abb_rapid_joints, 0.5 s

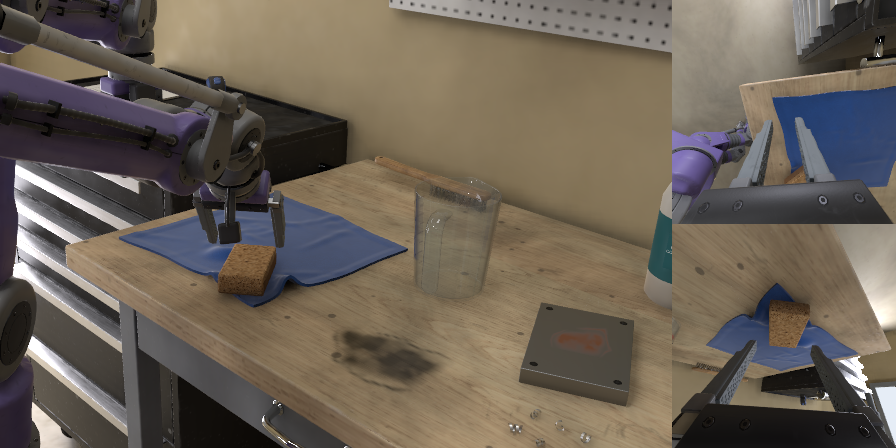R joints -63 19 108 10 52 -29, 219 426 84, 5 61 -79, -100 8 0, 80. L joints 83 2 100 9 89 -130, 38 594 121, 0 0 -100, 73 68 0, 32. Torso joints 271. Camera 307 -589 520, 3 93 -38, 100 -2 4
T_ROB_R: MoveAbsJ [-62.8,19.0,108.1,9.8,51.6,-29.0], vmax, fine, tool0;
T_ROB_R: g_MoveTo 80.0;
T_ROB_L: MoveAbsJ [82.8,1.5,100.1,8.6,89.0,-130.0], vmax, fine, tool0;
T_ROB_L: g_MoveTo 32.0;
Set_torso [271.1];

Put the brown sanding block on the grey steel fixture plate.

T_ROB_R: MoveAbsJ [-62.9,20.7,112.8,8.8,51.2,-27.2], vmax, fine, tool0;
